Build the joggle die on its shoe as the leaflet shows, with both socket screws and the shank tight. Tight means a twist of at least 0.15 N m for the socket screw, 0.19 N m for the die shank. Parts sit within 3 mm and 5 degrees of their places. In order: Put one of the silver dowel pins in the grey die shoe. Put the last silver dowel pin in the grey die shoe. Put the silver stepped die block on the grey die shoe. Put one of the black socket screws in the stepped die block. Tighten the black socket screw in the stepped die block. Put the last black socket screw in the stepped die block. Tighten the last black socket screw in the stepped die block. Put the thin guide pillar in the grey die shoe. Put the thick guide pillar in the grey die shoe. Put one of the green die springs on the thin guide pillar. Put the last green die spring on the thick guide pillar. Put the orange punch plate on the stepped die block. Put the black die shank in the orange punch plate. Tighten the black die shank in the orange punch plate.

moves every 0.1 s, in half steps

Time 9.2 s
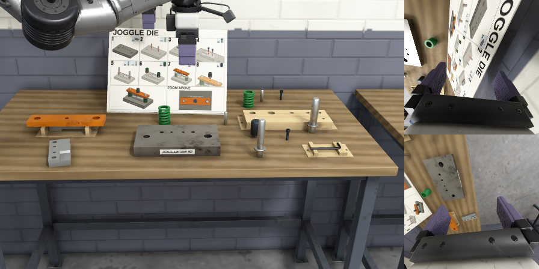C526 R490578519500600500505500400094e426543469 L454586644500600500495500600094e378568654

hold
R500494500 L500494500
R500480500e500482500 L500480500e500482500
R500464500e500464500 L500464500e500464500
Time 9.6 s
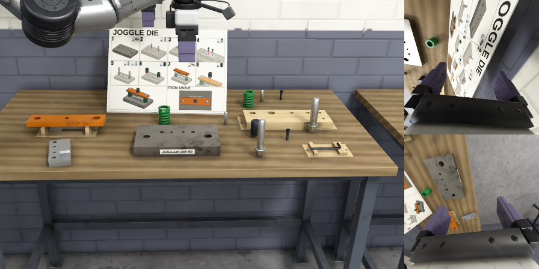C526 R490575519500600500505500400094e426542469 L454583644500600500495500600094e378567654

R502452499e500454500 L501452502e500454500
R500450500e502454499 L500450500e503454500
R500452500e502454499 L500452500e503456500
R500462500e500460500 L500462500e500458500
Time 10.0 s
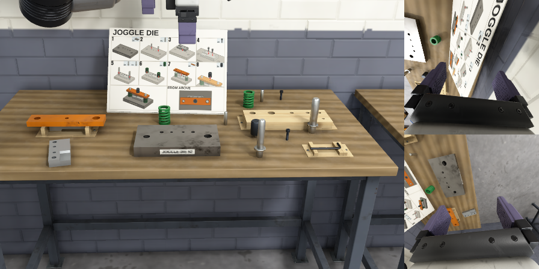C526 R490564519500600500505500400094e426532469 L454573644500600500495500600094e378557654

R500480500e497470502 L500480500e496468498
hold
hold
hold
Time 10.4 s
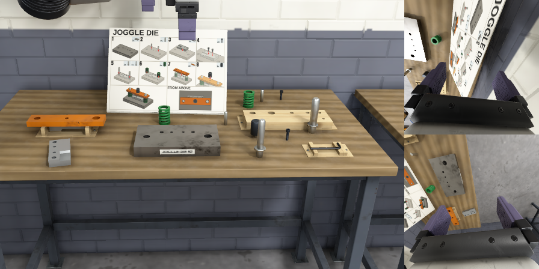C526 R490563519500600500505500400094e426528469 L454572644500600500495500600094e377553654

hold
hold
B501500498
B505500492
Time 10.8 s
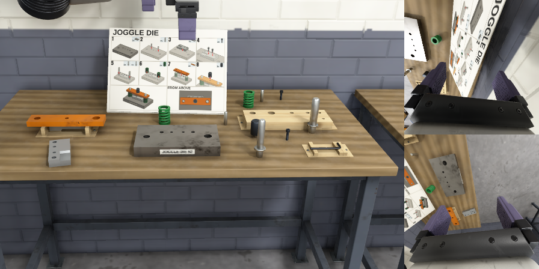C526 R490563518500600500504500400094e426528469 L455572644500600500496500600094e378553654

B510500484
B516500476
B521500468
B526501460
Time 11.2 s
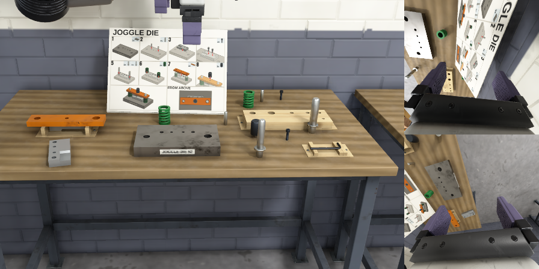C526 R494563506500600500497500400094e426528463 L469572635500600500503500600094e391553651

B531502453
B536504446
B541506440
B546508434
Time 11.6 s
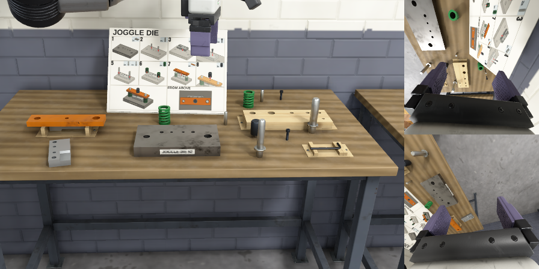C526 R501563483500600500480500402094e427528452 L497572614500600500520500598094e421553643

B551511430
B554514425
B556518422
B557523419
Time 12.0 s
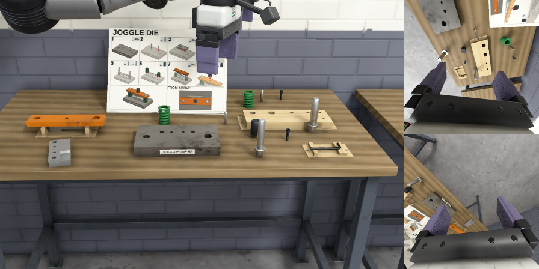C526 R506563454500600500458500409094e427528441 L532572582500600500541500591094e463553628

B558528418
B558532416
B557535415
B554538416
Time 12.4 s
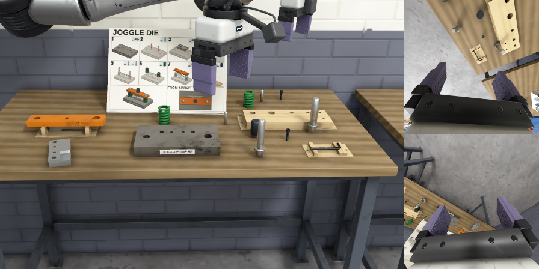C526 R507563428500600500437500422094e426528434 L564571546500600500563500578094e508553607

B550541417
B545544419
B541544422
B537543425
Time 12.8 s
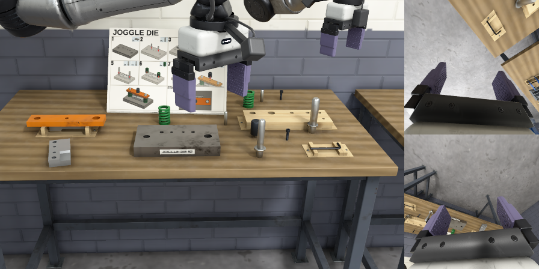C526 R501563411500600500421500439094e424528435 L584572512500600500579500561094e545553583

B531542429
B526540434
B522537440
B518533446
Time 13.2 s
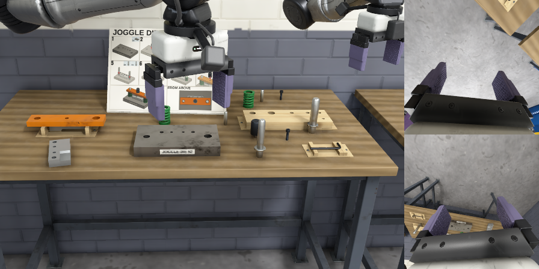C526 R493563403500600500410500456094e422528441 L594571486500600500590500544094e570553562

B514529453
B510525460
B507520468
B505515476
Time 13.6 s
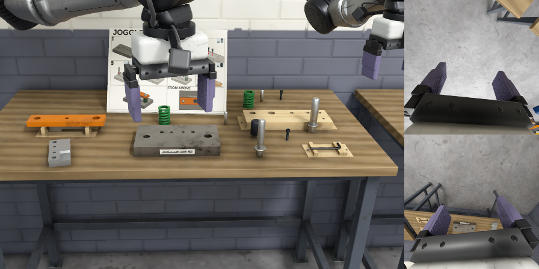C526 R486563401500600500406500466094e420528447 L596571472500600500594500534094e582553549

B504510483
B502505491
hold
hold
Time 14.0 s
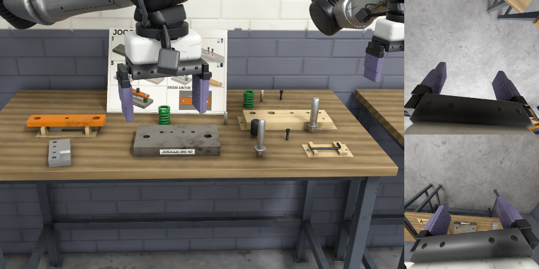C526 R485563401500600500405500468094e420528449 L596572470500600500595500532094e584553546

hold
hold
hold
L488508524500500500460e513498530
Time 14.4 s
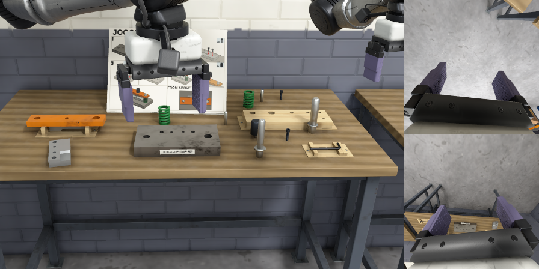C526 R485563401500600500405500468094e420528449 L596572470500600500595500532094e584553546

L471516549500500500460e528494564
L456524575500500500460e537486590
L446528585500500500460e541476602
L441532591500500500460e544466602
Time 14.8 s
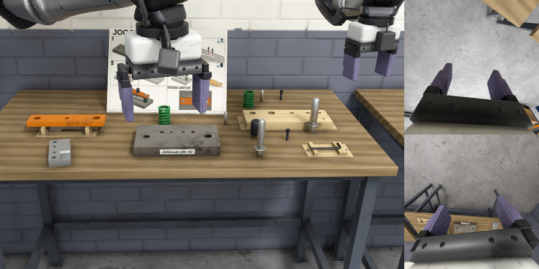C526 R485563401500600500405500468094e420528449 L586577486501600500595499532068e591550563

L441534591501500502461e533468595
L441532591
L441530591
L443532590
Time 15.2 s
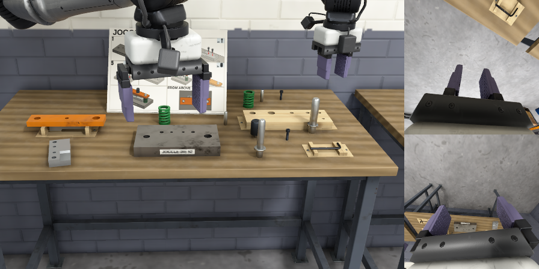C526 R485563401500600500405500468094e420528449 L574584505500600500595500532033e594546582

L444532589
L444530592
L443530595
L444530592
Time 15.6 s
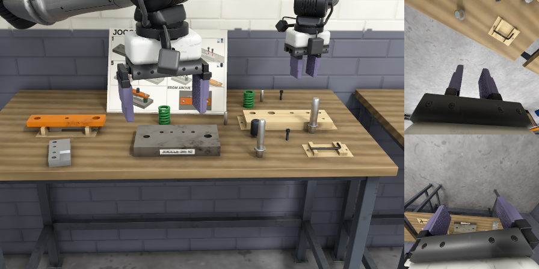C526 R485563401500600500405500468094e420528449 L562590525500600500595500532034e590542600

L443530590
L442532593
L443534597
L446534595
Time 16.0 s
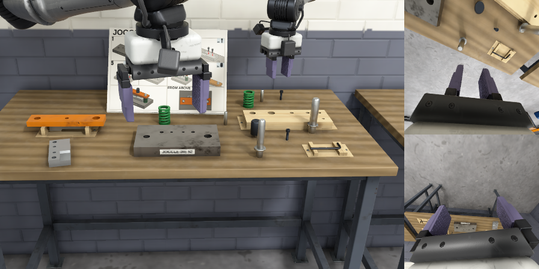C526 R485563401500600500405500468094e420528449 L550597545500600500595500532034e585536616

L445532593
L444530592
L441530594
L444532592
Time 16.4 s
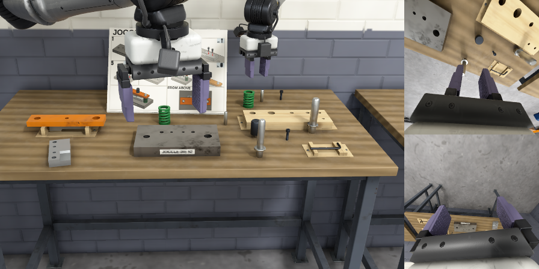C526 R485563401500600500405500468094e420528449 L537604565500600500595500532034e577529629

L447536589
L449542585
L450548580e472484526
L454556569e483500508
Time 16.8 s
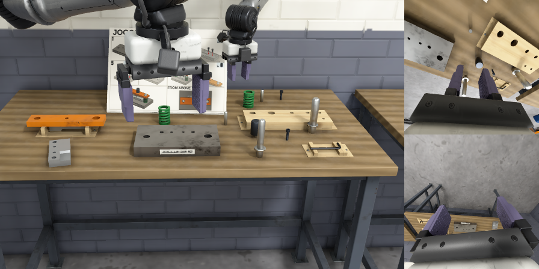C526 R485563401500600500405500468094e420528449 L526613583500600500595500532034e568524638

L463564557e476512505
L471572544e465522504
L475576534e462528496
L484580519e466536488
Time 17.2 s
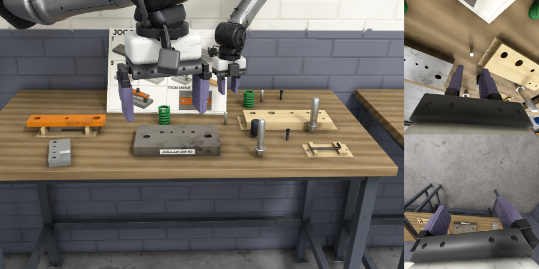C526 R485563401500600500405500468094e420528449 L520629592500600500595500532034e561528638

L492580509
L496562505
L500540503
L501520502
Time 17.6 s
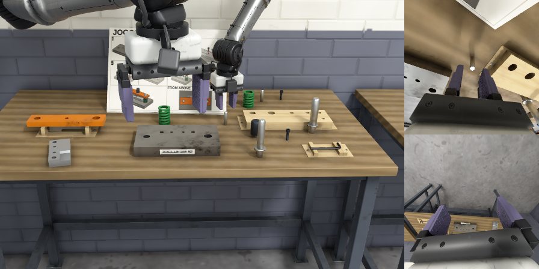C526 R485563401500600500405500468094e420528449 L520641593500600500595500532034e556535635

L501506502
hold
hold
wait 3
L500510500
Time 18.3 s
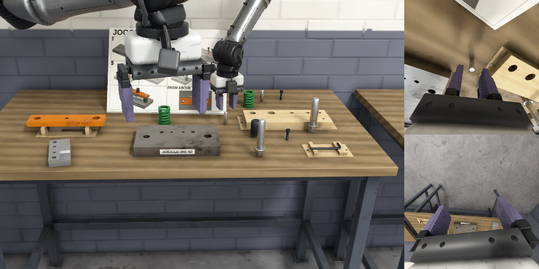C526 R485563401500600500405500468094e420529449 L520641593500600500595500532034e556535635

L500522500
L500528500
L502528499
L500526500
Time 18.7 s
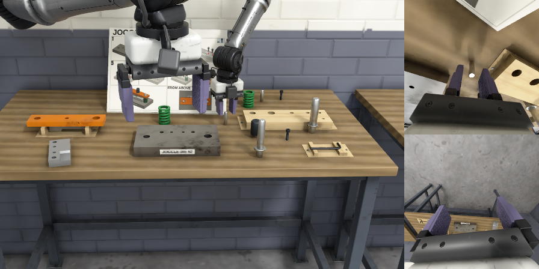C526 R485563401500600500405500468094e420529449 L520647593500600500595500532034e554538633

L500522500
L500514500
hold
hold
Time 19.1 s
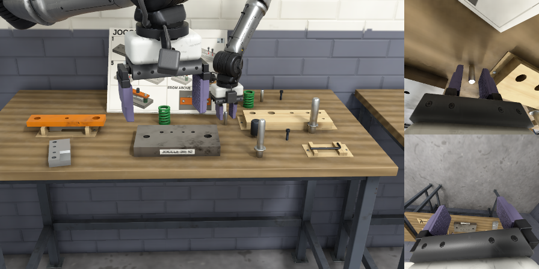C526 R485563401500600500405500468094e420529449 L520650593500600500595500532034e553540632

L500498500500500500466
hold
hold
hold
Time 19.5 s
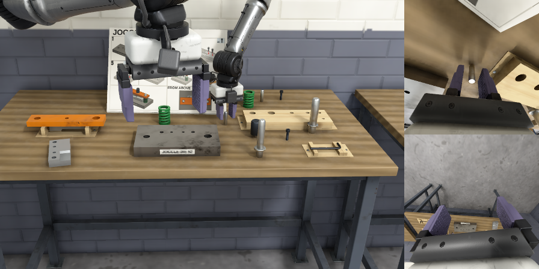C526 R485563401500600500405500468094e420529449 L520650593500600500595500532027e553540632

hold
hold
hold
hold
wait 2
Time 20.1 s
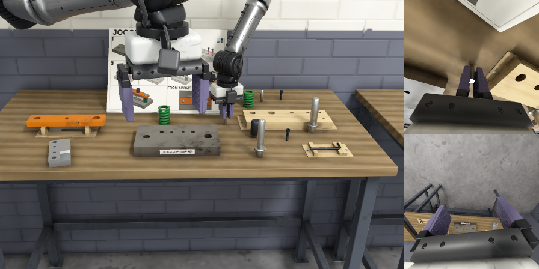C526 R485563401500600500405500468094e420529449 L520650593500600500595500532010e553540632

L492474496
L480448487
L454440472e487490512
L430452453e463510500
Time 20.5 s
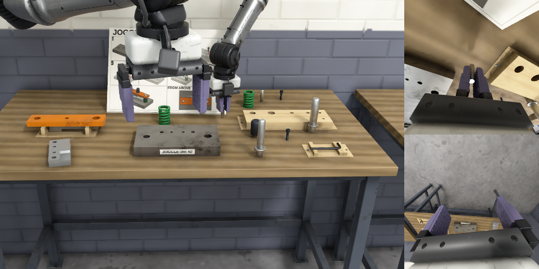C526 R485563401500600500405500468094e420528449 L516641590500600500595500532010e553538634

L409468441e437528489
L403480440
L403488437
L405490436
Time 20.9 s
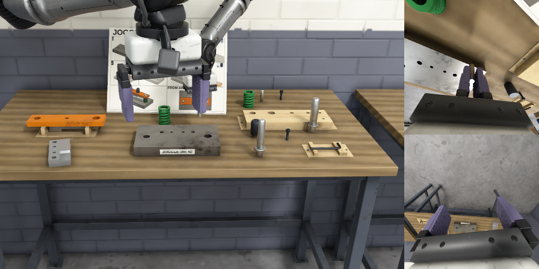C526 R485563401500600500405500468094e420528449 L496636577500600500595500532010e537544631

L405488436
L409488441
L413496447e431526457
L424506455e439524455
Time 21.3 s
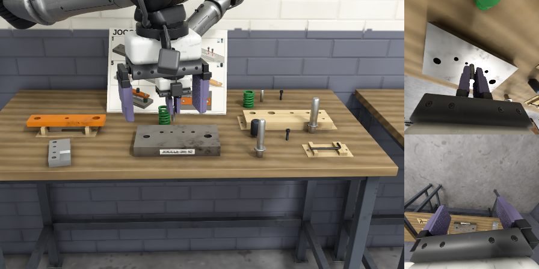C526 R485563401500600500405500468094e420528449 L476634565500600500595500532010e520551622

L451516471e462518466
L482524489
L500518500
hold
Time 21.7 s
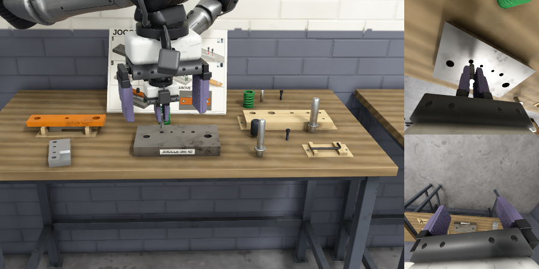C526 R485563401500600500405500468094e420528449 L470638561500600500595500532010e515554617

hold
hold
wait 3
L499502498
L497506500
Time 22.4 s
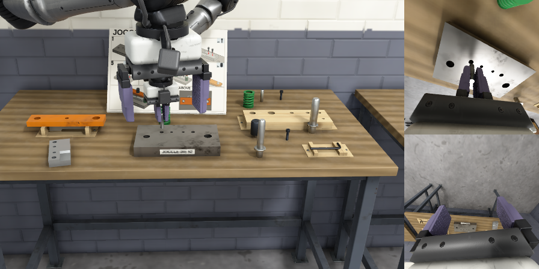C526 R485563401500600500405500468094e420528449 L470638561500600500595500532010e515554617

L497508500
L500510500
L500510500
L499510498
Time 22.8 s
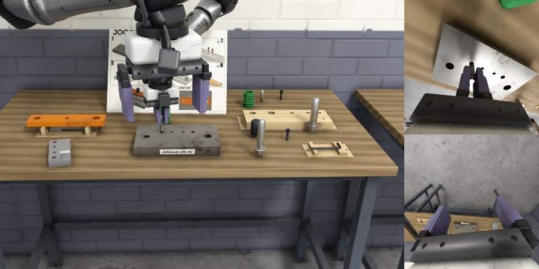C526 R485563401500600500405500468094e420528449 L469640561500600500595500532010e514554616

L499512498
L500512500
L501512502
L498512501
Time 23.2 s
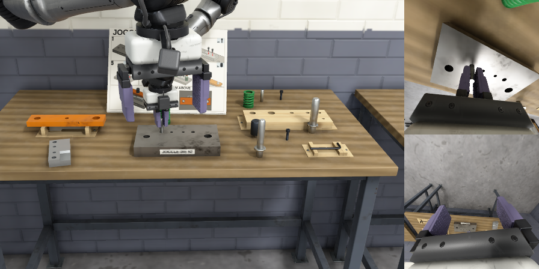C526 R485563401500600500405500468094e420528449 L469643561500600500595500532010e514555615

L498510501
L498508501
L498506501
L498504501
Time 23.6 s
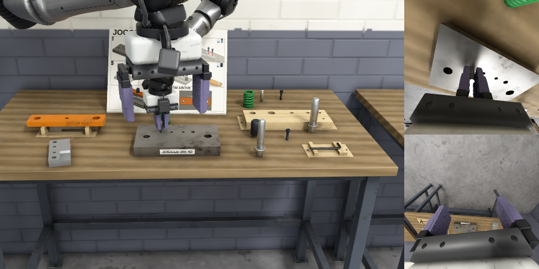C526 R485563401500600500405500468094e420528449 L469645561500600500595500532010e514555614

hold
hold
L498500501500500500514
L498500501500500500513
hold
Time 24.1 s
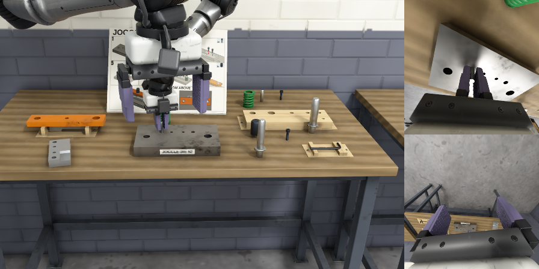C526 R485563401500600500405500468094e420528449 L469645561500600500595500532015e514555614

hold
hold
hold
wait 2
R486510525500500500486 L504472502
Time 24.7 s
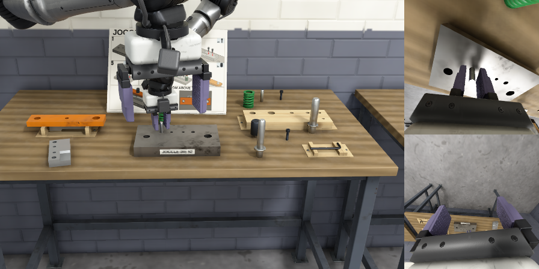C526 R485563401500600500405500468094e420528449 L469645561500600500595500532023e514555614

R469522553 L509444506500504500510
R455532576500502500500 L528436531500518500500
R450534587 L551444549500532500500
R449536593 L572462566500542500500e602476546
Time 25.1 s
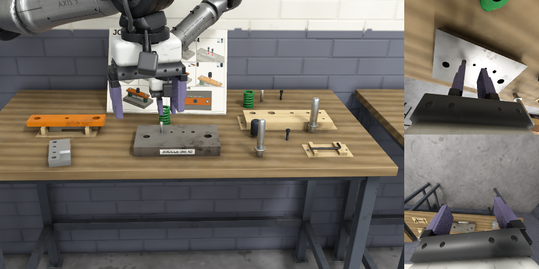C526 R476568415500600499405500469080e407536456 L475633566500600500598500520031e522551623

R446536595 L578482574500546500500e615474537
R443532590503502500500 L583498575500548500500e614472525
R440532590 L584504572500548500500e610470518
R439534588500502500500 L581506572500548500500e606468511
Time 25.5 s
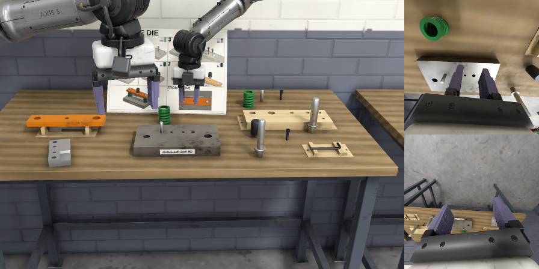C526 R464576435500600500405500470080e391542467 L492631582500600500599500486033e546545629

R439536585 L579506576500548500500e599464506
R440532587 L575504577500546500500e591460502
R441530589503502500500 L575502577500546500500
R441532591 L576498575500548500500
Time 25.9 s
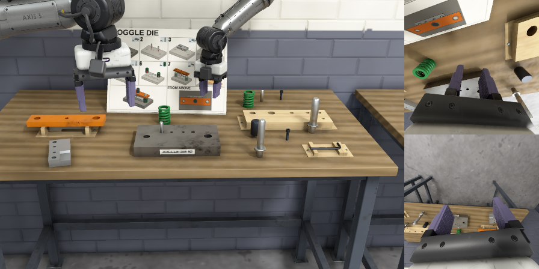C526 R452582454500600500404500471080e374543479 L509632598500600500588500453033e566536630

R439534593 L576496575502548499500
R442534593500502500500 L578498574502546499500
R444534592 L579502576500546500500
R444536592 L585502577500548500500
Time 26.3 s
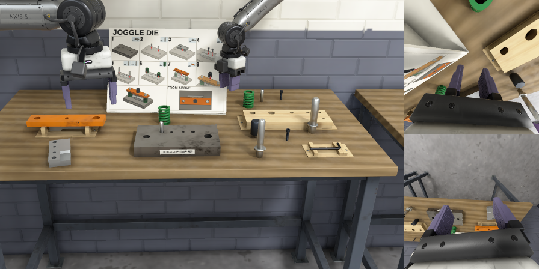C526 R439590474500600500404500472080e360540493 L525632614500600500566500425033e581527628

R441536589e441464549 L585502577500548500500
R442534593500502500500e446462545 L582502573500546500500
R446532595 L579504573500546500500
R443532595 L578506574500546500500
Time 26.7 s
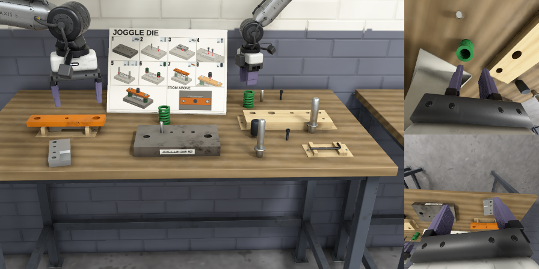C526 R427597493500600500404500473080e348532503 L543632630500600500536500407033e590519626

R441534591501502502500 L574510572500544500500
R443536587 L561522562500536500500
R445540586500502500500 L547536547500528500500
R443542585 L526540525500516500500
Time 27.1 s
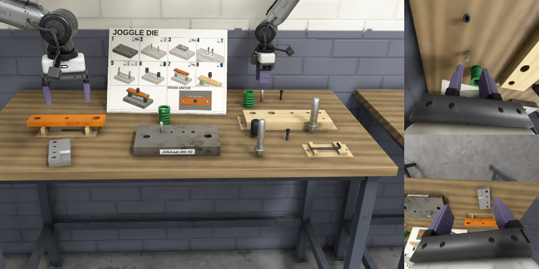C526 R415605512500600500403499474080e341525513 L557637643500600500509500400033e590518626

R442546586 L510536507502506499500
R449560578 L503522500e491518494
R454574569500502500500 Le498508494
R462588556
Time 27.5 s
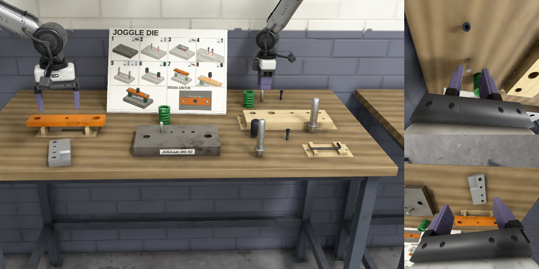C526 R404618529500600500403500475080e339523521 L558642644500600500506500400033e588522626

R469596546
R480598530e528546527
R489594516
R495578504
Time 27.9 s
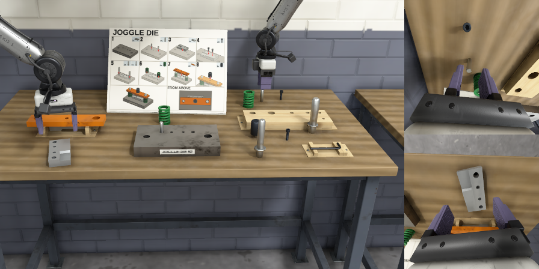C526 R399639536500600499403500475080e345532528 L558642644500600500507500400033e588522626

R498558501
R499532498
L500500500
hold
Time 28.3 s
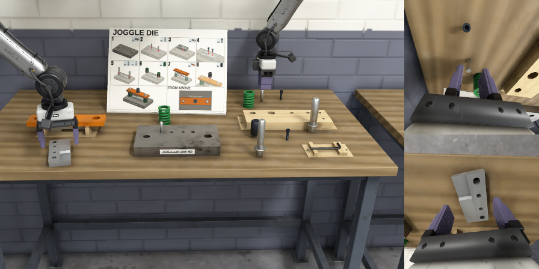C526 R399647536500600500403500475080e348537530 L558642644500600500507500400033e588522626

hold
L496510505
L493520510
L493526508
